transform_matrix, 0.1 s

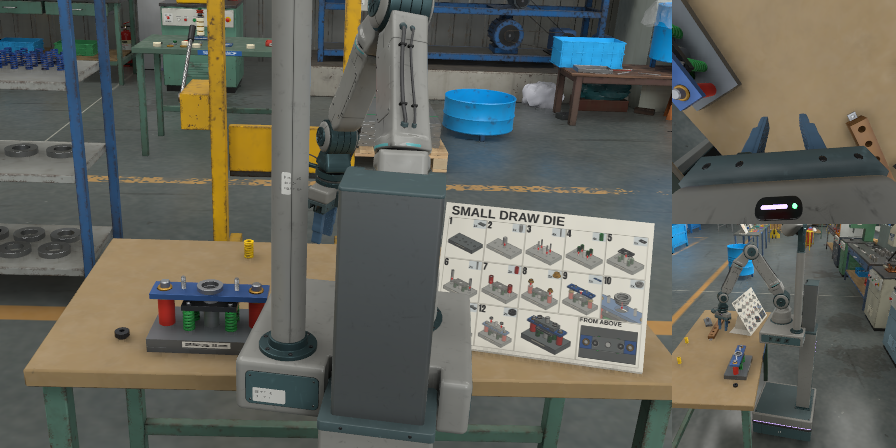R 441 184 179, 3 12 -99, 95 -30 -1, 43. Base. Camera -1068 -55 809, 92 13 -37, 15 -99 3
matrix: 0.297 0.954 0.031 0.441 0.947 -0.298 0.119 0.184 0.123 -0.006 -0.992 0.179; gripper: 0.043
base: 0.000 0.000 0.000

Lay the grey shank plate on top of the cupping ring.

matrix: 0.392 0.918 0.060 0.487 0.907 -0.397 0.141 0.133 0.153 0.000 -0.988 0.182
